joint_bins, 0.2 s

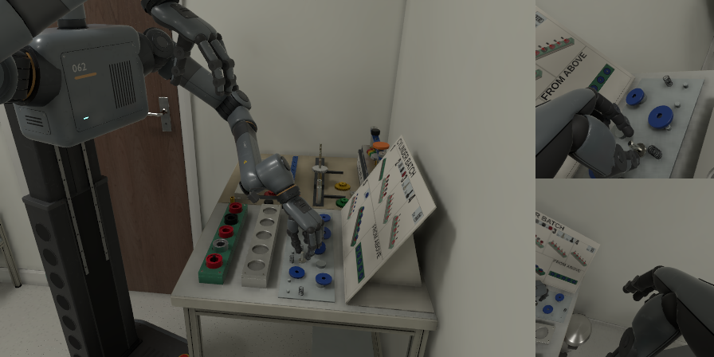R joints 83 65 -40 114 -103 102 -118, 469 -84 489, 0 0 -100, 100 0 0, 96, tips 17 -13 122, 29 106 123, 6 107 125, -18 107 121. L joints 32 44 -63 93 15 -45 59, 601 121 31, 7 -2 -100, -97 25 -7, 9, tips 17 -28 124, 25 -64 125, 6 -44 74, -13 -40 66. Torso joints 789. Base. Camera 907 -680 645, -41 80 -43, 89 46 0

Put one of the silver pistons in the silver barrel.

128 128 128 128 128 128 128 255 128 128 128 128 128 128 128 128 128 128 128 128 128 128 128 128 128 128 128 10 128 124 127 128 130 128 128 128 128 128 128 128 128 128 128 128
